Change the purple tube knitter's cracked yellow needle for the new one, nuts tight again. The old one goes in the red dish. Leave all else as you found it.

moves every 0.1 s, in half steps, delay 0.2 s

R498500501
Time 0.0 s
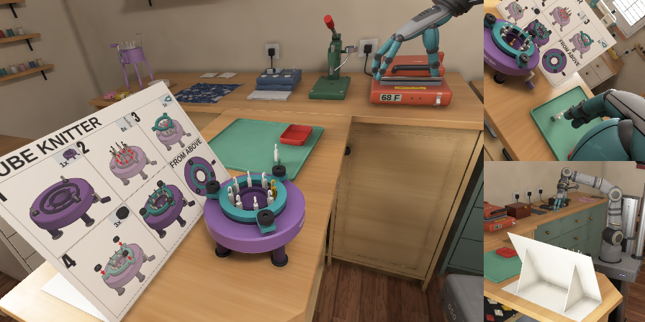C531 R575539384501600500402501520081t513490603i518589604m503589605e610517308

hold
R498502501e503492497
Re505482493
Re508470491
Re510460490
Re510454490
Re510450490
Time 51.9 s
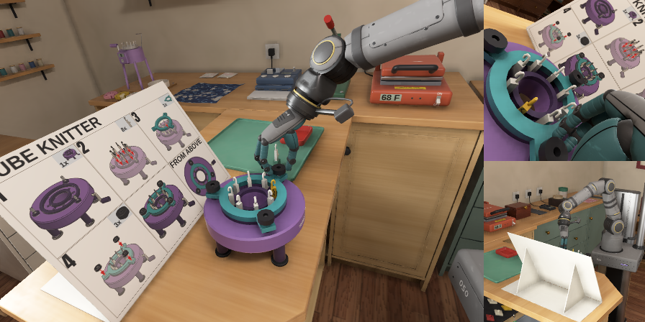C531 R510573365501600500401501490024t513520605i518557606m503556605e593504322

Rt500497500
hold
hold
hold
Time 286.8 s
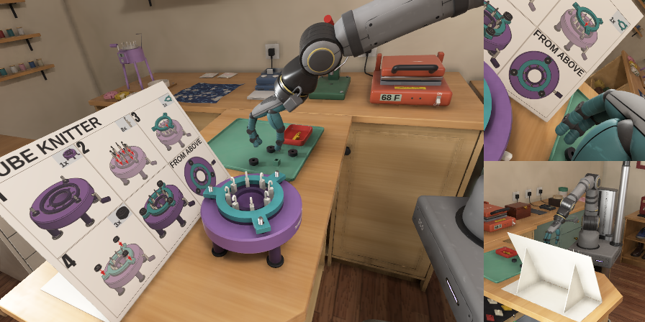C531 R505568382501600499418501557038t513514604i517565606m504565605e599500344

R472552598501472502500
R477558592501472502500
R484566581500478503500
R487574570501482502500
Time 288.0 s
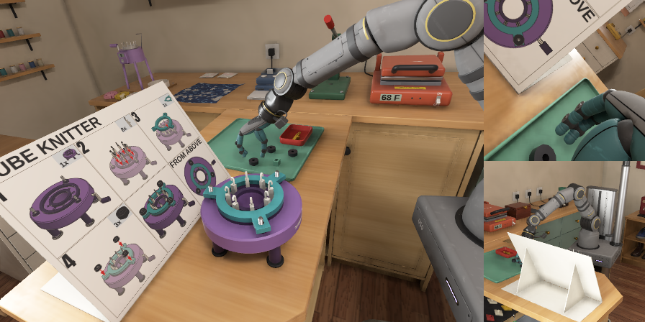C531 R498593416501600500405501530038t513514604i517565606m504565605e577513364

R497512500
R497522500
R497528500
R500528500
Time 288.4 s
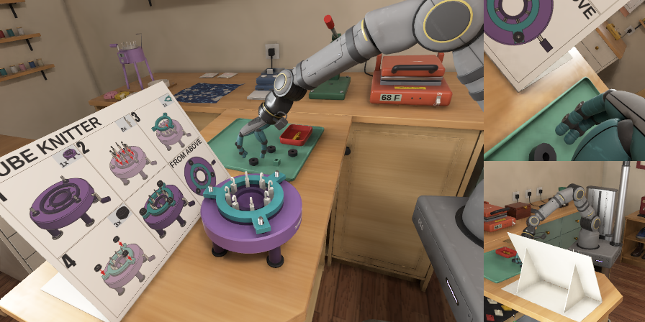C531 R498594416500600500405501530038t513514604i517565606m504565605e576514364

R500522500
R500518500
hold
R500506500
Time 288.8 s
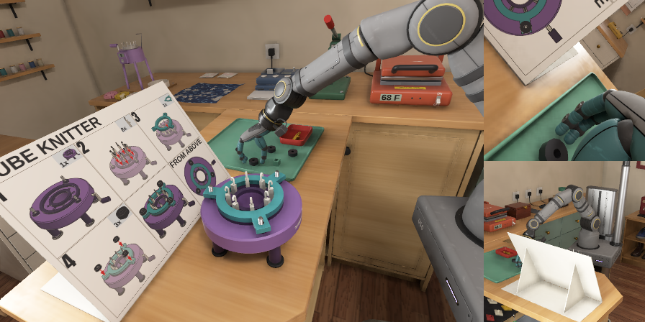C531 R498599416500600500405501530038t513514604i517565606m504565605e575515366

hold
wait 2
Rt500502500i500496499m500497500
Rt500505500i500494499m500495500
Ri500495500
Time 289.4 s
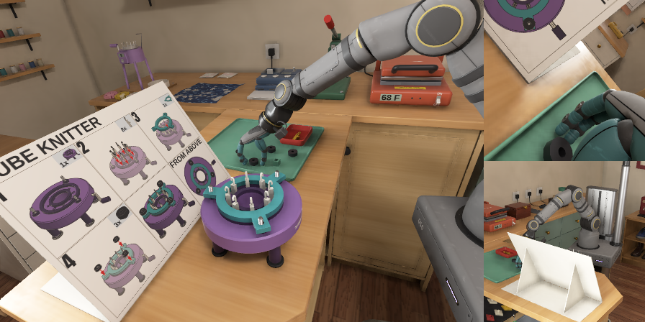C531 R498600416500600500405501530038t513514604i517565606m504565605e575516366

Rt500504500i500496500m500495500
Rt500503500i500496500m500495500
Rt500503500i500496500m500495500
Rt500503500i500496500m500495500
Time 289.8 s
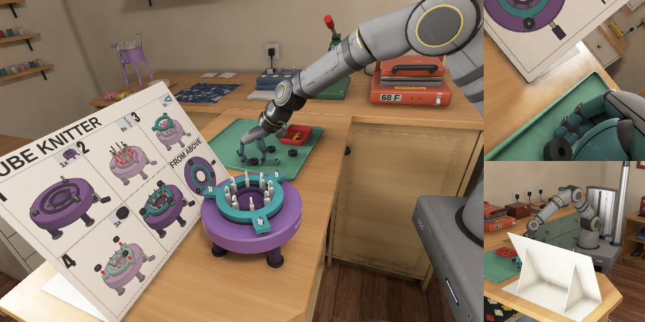C531 R498600416500600500405501530029t513518604i517559605m504559605e575516366

Rt500504500i500496500m500495500
Rt500499500i500495500m500501500
Rt500503500i500499500m500499500
Rt500511497i500495498m500496498
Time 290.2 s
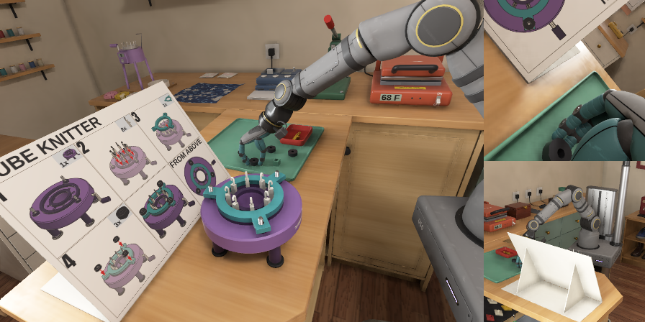C531 R498600416500600500405501530022t513520604i517555605m504555606e575516366

Rt501519495i500491497m500493498
Rt501515496i500492497m500495498
Ri499492498m500494498
hold
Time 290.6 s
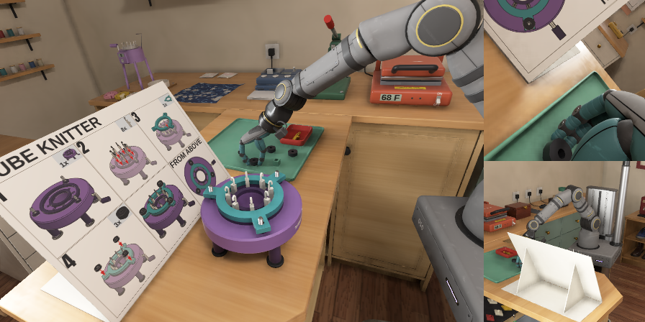C531 R498600416500600500405501530020t513521604i518553605m503554605e575516366

R498494501
R498482501
R500466500500498500500
R502450499500496500500
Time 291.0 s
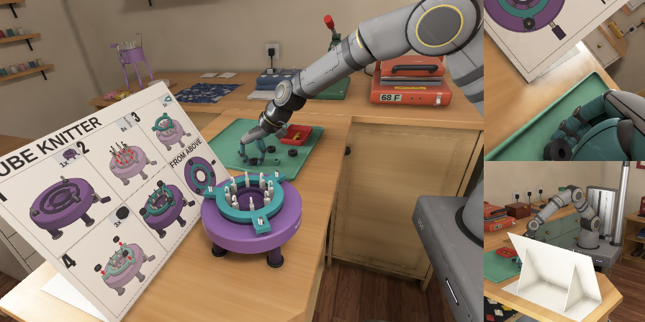C531 R498600416500600500405501530019t513522604i517553605m503554605e575516366

R498430491500488500500
R492410478500478500500
R485398460500468500500
R477396441500462500500
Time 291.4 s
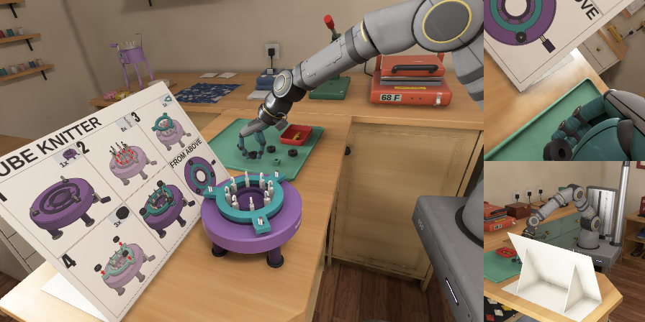C531 R497593416500600500404500528019t513522604i517553605m503554605e577514364

R471410430500458500500
R468432423500456500500t500513497
R466450417500456500500t500514497i500491497m501493498
R466464411500456500500t500513497i500492497m501494498
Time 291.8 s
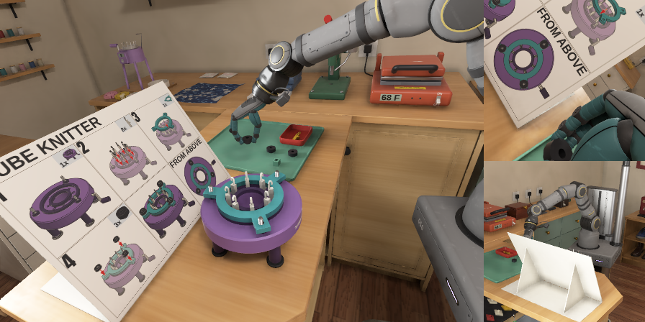C531 R494577408500600500400500509019t513522604i517553605m503554605e580510361

R467472403499456498500
R467478397499454498500t500514496
R465482391500454500500
R464484390500454500500
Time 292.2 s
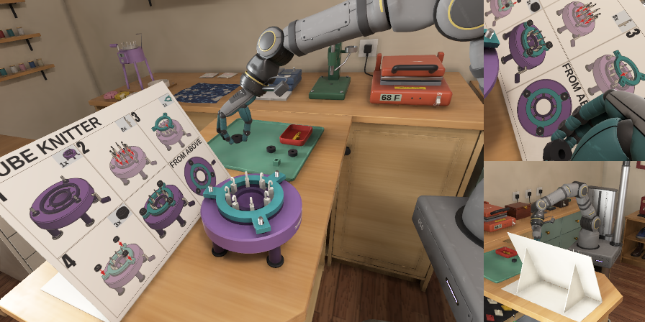C531 R489570394500600501401500484019t513521604i517553605m504554606e579510359

R464488390500456500500
R464494393500456500500
R467504400499458498500
R471516415500464500500
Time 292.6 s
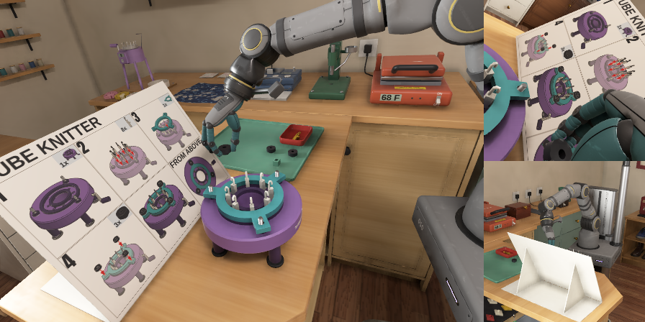C531 R483567376501600501409501459019t513522604i517553605m504554606e577511358

R478522430498470501500
R485520447498478501500
R491514466498486501500
R494508484
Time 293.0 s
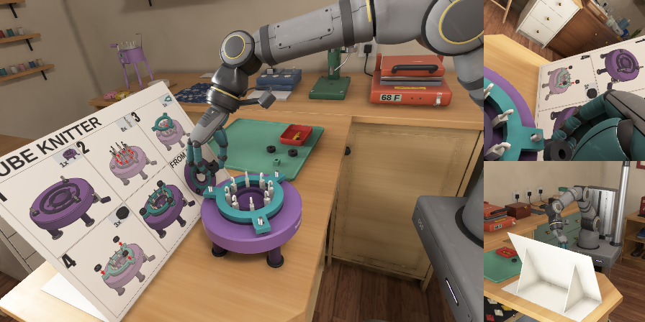C531 R478569361501600501419501441019t513522604i517553605m504554606e572514356

hold
hold
hold
hold
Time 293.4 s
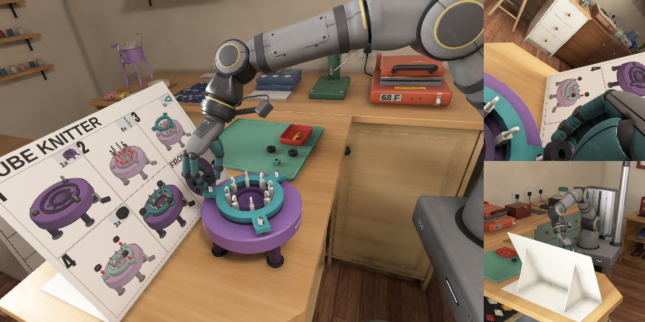C531 R476571357500600501423501436019t513522604i517553605m504554606e570515356

R502502499503500503500
R503504497505500506500
R503506497505500506500
R502508499
R502508499
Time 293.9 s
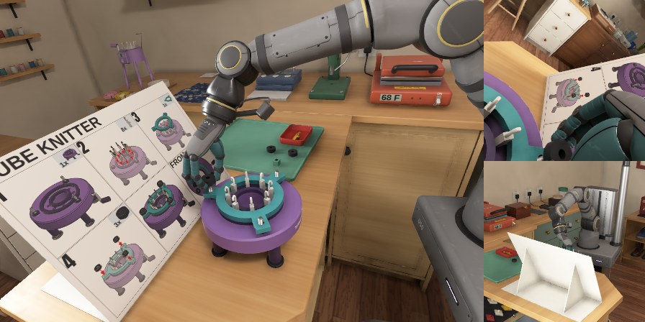C531 R477571357498600502423500436019t513522604i517553605m504554606e571515356

R500506500
R500504500
hold
hold
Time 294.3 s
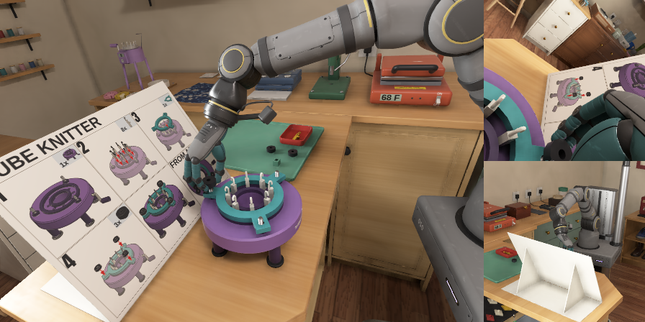C531 R477572356497600503423500436019t513522604i517552605m504554606e572514355

hold
R501504502
R501506502
R500508503
R500508503
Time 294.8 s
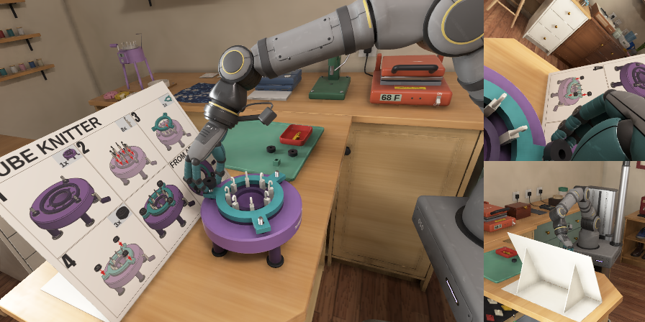C531 R477573356497600503423500436019t513522604i517552605m504554606e571514355

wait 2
R498502501t501516495i500492498m500493497
Rt501518495i500491498m500492497
Rt501520494i500490497
hold
R498502501499500498500i499490496
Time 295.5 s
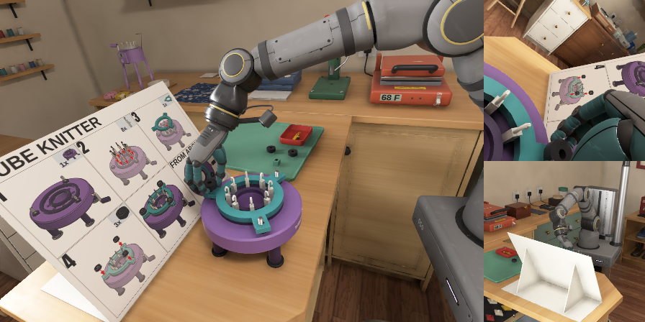C531 R477574356497600503423500436018t513522604i518552605m503554605e571514356

R498502501495500494500
R498502501494520492500
R497502503495558494500
R496502501497592497500
R497502503500614500500
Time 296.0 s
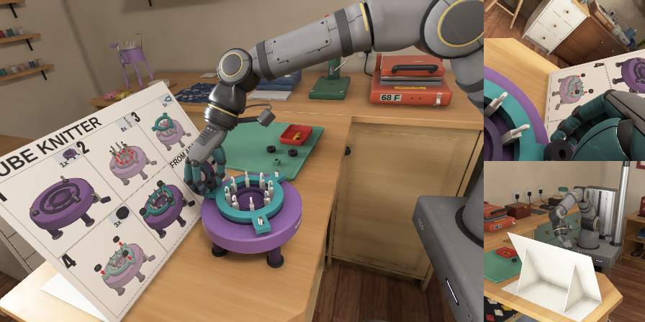C531 R477574356500600501420501440018t513522604i518552605m503554605e571515356

R495502504500622500500
R497502505501624502500e514488403
R497502505500624503500
R498502507500626503500
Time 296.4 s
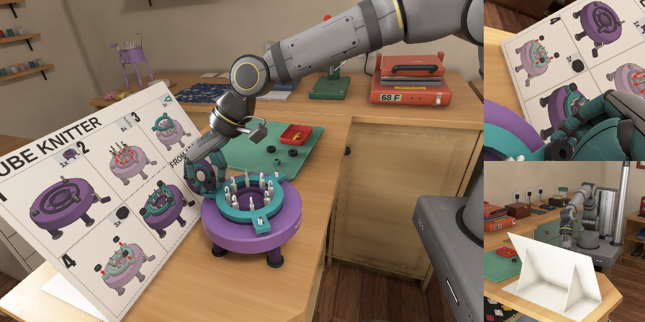C531 R476574356502600500400502497018t512522604i518552605m503554605e576509346

R498502507503626503500
R498502507504626502500
R501500507504626502500
R501500507504628502500
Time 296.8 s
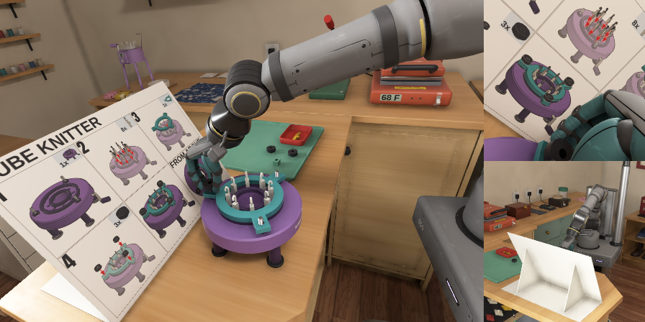C531 R475574357501600498421502561018t513522604i518552605m503554605e574512331

R504500507503624500500
R504500507503616500500
R504502505503602500500
R505502503502570499500
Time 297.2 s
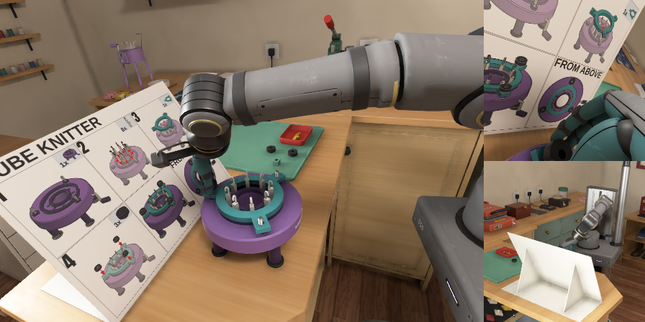C531 R475574358500600499479501598018t513522604i518552605m503554605e563524322

R505502503500540500500
hold
R504502502
R504502502
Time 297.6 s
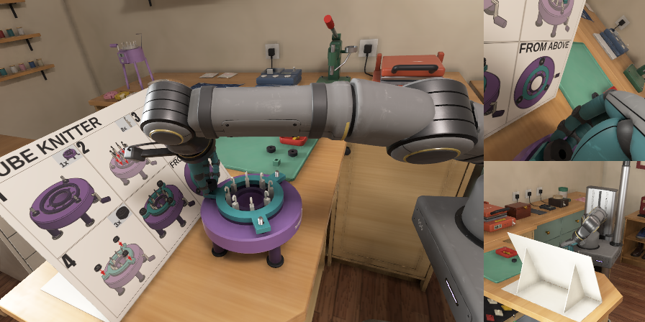C531 R475574359499600500517500599018t513522604i518552605m503554605e552538328

hold
hold
hold
Rt501510497i499495498m500496498
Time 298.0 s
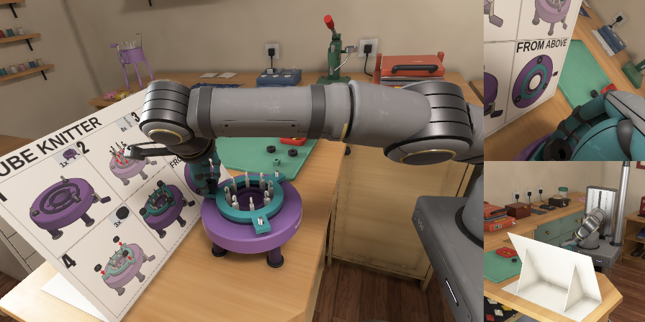C531 R475574359499600500518501598018t513522604i518552605m503554605e551539329

Rt499500500i500499500m500499500
Rt500499500i500501500m500501500
Rt499499500i500502500m500502500
Rt500499500i500502500m500503500
Rt499498500i500503500m500503500
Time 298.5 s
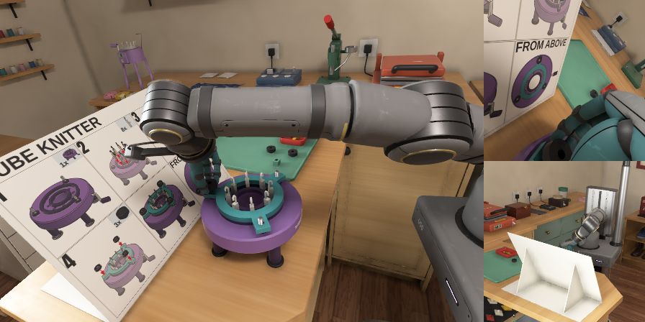C531 R475574359499600500518501598021t514519605i518553605m503554605e551539329

Rt499493500i500509500m500508500
Ri500509501
Rt499497500
hold
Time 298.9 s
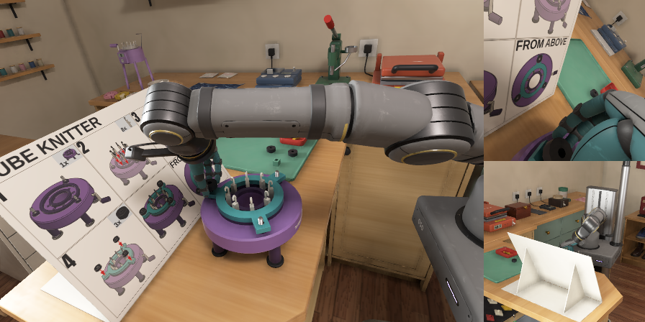C531 R476574359499600499518501598031t513516605i518559605m503560605e551539328

Rt500502500
Rm501500500
R500492500t500501500
R500480497
R499474496500486500500
R499478498500462500500
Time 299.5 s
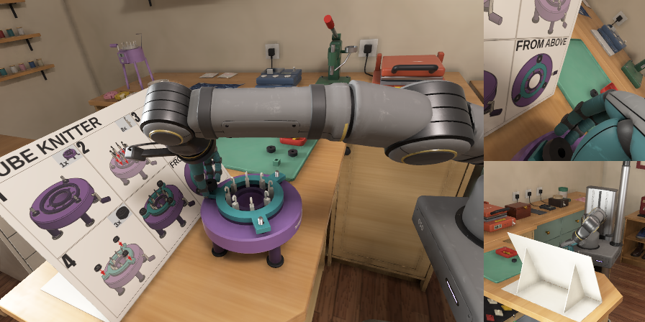C531 R475574359499600500518501598036t513515605i518563606m504563605e551539328

R500488500500440500500
R503494500502424499500
R504498502502402499500
R504500499500382500500
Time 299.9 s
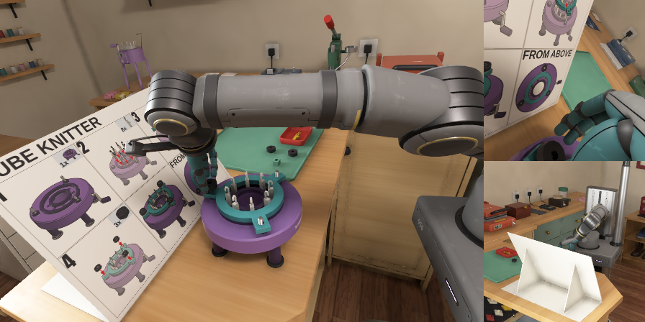C531 R475571358499600499502501600036t513515605i518563606m504563605e555533325

R504502499500366500500
R504502499500358500500
R504500499500356500500
R503498500500358503500
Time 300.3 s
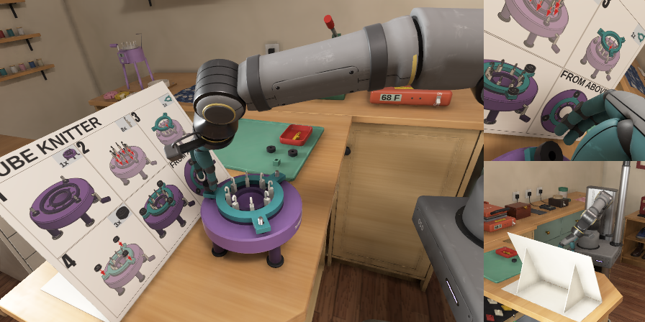C531 R475571358501600499445501583036t513515605i518563606m504563605e569517324

R501494502500362503500
R500490503498362504500
R500490503498360504500
R498490504495358504500
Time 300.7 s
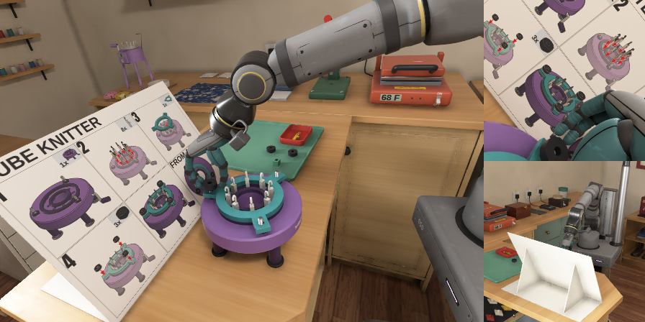C531 R477572357503600500402503519036t513515605i518563606m504563605e577509339

R498500504495388504500e450546562
R498512504495430504500
R500514503
hold
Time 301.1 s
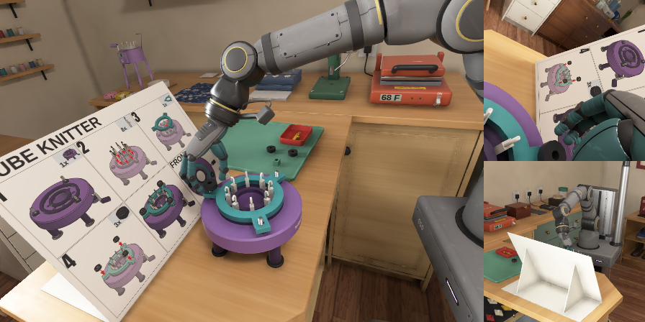C531 R477571357502600502415503447036t513515605i518563606m504563605e572513352

R500504503
hold
hold
hold
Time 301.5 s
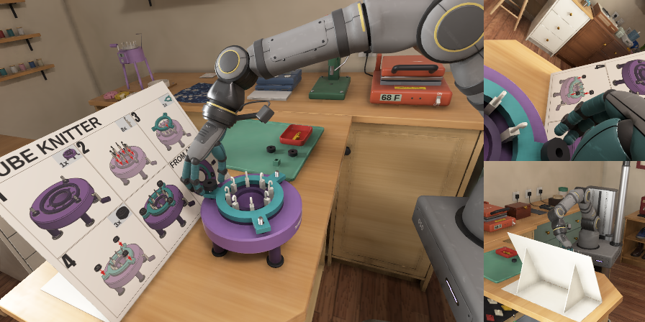C531 R477573357500600501424501435036t513515605i518563606m504563605e569515354

Rt500504500i500495500m500496500
Rt500506500i500494500m500495500
Ri500493500m500495500
Rt500505500i500493500m500495500
Rt500505500i500493500m500495500
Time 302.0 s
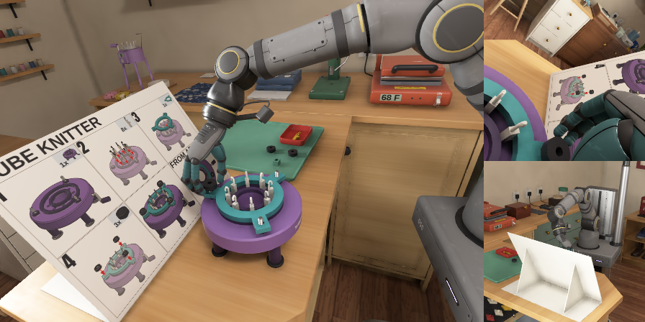C531 R477573357500600501424501436030t513518605i518560606m504561605e569516355

Rt500500499i500497500m500495500
R500500500500512500500i499499499m500497500
R500500500500546500500t500508498i499493498m500498499
R501500502500584500500t501516496i499488496m500497498
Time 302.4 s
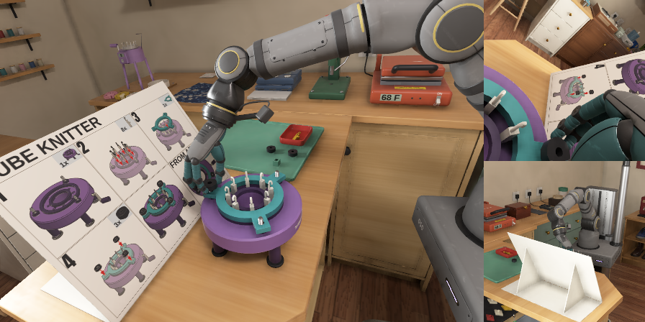C531 R477573357500600501423501436022t513521605i518555606m504556606e569516354

R501500502500610500500t501517496m500496498
R501500502500620500500t502516496i499489496
R500500503501622502500t503517496i499487496m500494498
R500500503500622503500t504518494i499485495m500493497
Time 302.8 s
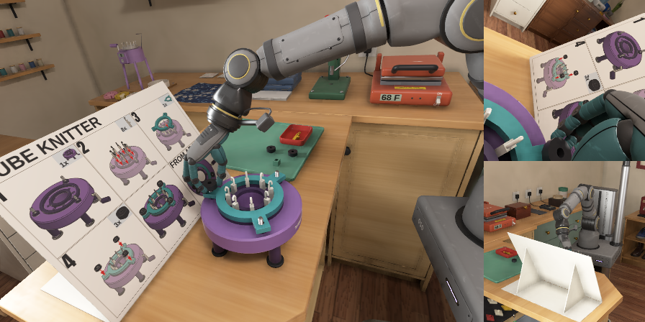C531 R477574357502600501406502467020t512522604i518554606m504556605e574511349

R500500503500624503500t503519494i499484495m500492497
R498500504501626502500
R499498506504626502500
R501498504506626501500
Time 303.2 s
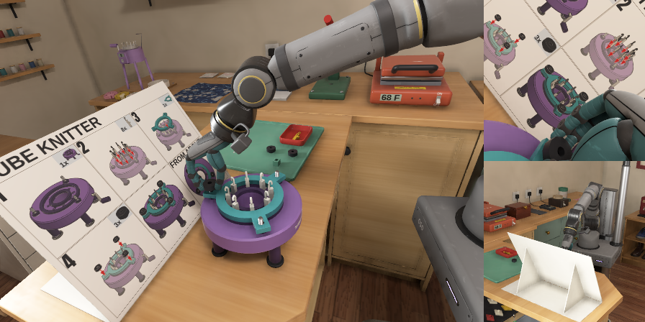C531 R476574357501600498406502534019t513524604i518554606m503556605e576509335

R501498504504626502500
R501498504503624500500
R503498503503614500500
R503500503502606499500
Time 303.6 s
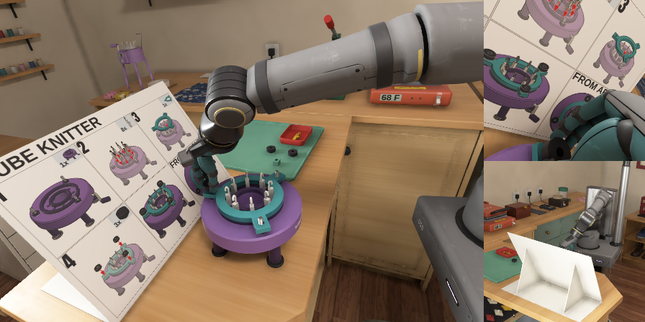C531 R475574357500600498451501587019t513523604i518553606m503555605e568519322

R504500502502580499500
R506500501500548500500
R506500501
hold
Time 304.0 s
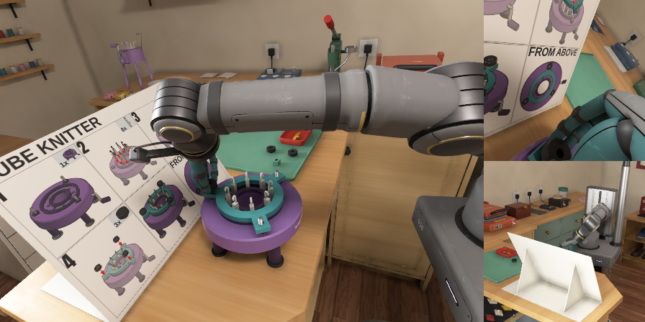C531 R475574358499600500509500600018t512523604i518553606m503555605e554535325

hold
hold
Rt501514496i499490496m500495498
Rt500504499i500497499m500499499
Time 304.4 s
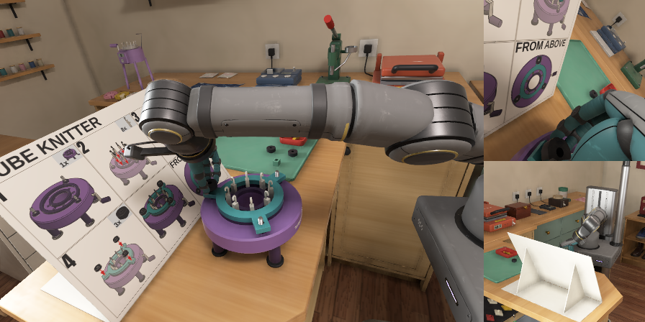C531 R475574358499600500518500598019t513523604i518553606m503555605e552539328

Rt500499500i500501500m500501500
Rt500499500i500501500m500501500
Rt500498500i500501500m500502500
Rt500498500i500502500m500503500
Rt499494500i499507499m500506500
Rt499493500i499510499m500506500
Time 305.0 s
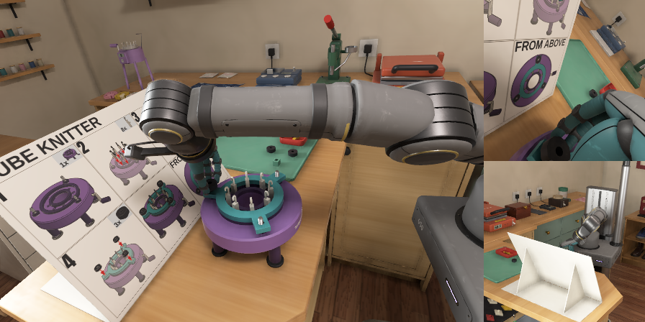C531 R476574358499600500518500598023t514521604i519556606m503557605e552539328

Rt499496500i499508499
Ri499503500
R501496502
R501488502i500499500
